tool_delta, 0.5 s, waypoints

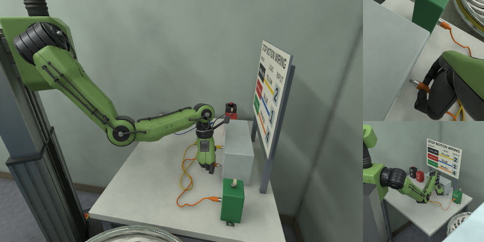R 112 509 614, 23 91 34, -19 39 -90, 2, tips 19 34 107, 18 56 108, 7 45 63, -10 44 56. Base. Camera 1406, -1 45 89, 100 2 0

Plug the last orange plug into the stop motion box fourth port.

R501500500501500496498t501510495i502490494m500500500r500500500 B500500500
